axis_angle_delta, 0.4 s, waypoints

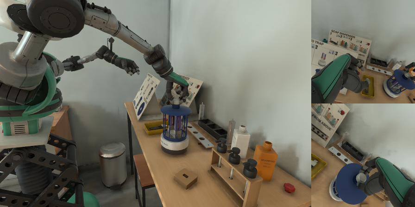R 583 -263 236, 1 1 -100, 99 -11 1, 21, tips 16 29 124, 24 65 125, 6 64 124, -10 43 56, -22 42 51. L 506 54 326, 21 -74 -64, -96 -27 0, 17, tips 15 -25 124, 16 -69 125, 7 -43 74, -10 -40 66, -22 -39 60. Camera 211 -812 442, 42 85 -31, 90 -44 0

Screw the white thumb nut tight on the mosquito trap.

right position: 0.2 0.0 -0.3; rotation: 0.12 -0.35 -0.93 0.1; gripper: 0.6; thumb: 0.2 1.4 -0.4; index: -0.2 -0.7 -0.2; middle: 0.0 -0.4 -0.2; ring: 0.0 -0.1 0.0; little: 0.1 0.0 0.0
left position: 0.1 0.0 0.0; gripper: 1.7; thumb: 0.0 -0.1 0.0; index: 0.0 0.0 0.0; middle: -0.1 0.0 0.0; ring: 0.0 0.0 -0.1; little: 0.0 0.1 -0.1
